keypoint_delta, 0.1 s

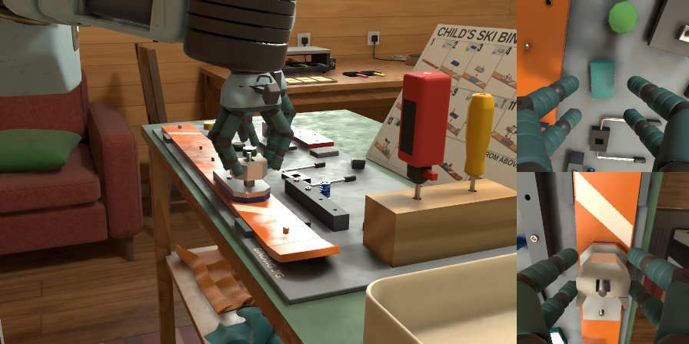R -10 239 809, 2 100 -2, -92 2 -38, 44, tips 19 -30 131, 19 30 131, -19 32 131, -19 -32 131. L 8 251 1029, 0 100 0, 83 0 56, 44, tips 19 30 131, 19 -30 131, -19 -30 131, -19 30 131. Base. Camera 1140, 0 30 95, 100 0 0

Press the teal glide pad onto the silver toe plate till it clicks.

R500502500505500502496500498t500500501i500500500m500469490r500529491 L500500500504500503496500498t500500500i500500500m500500500r500500500 B500500500
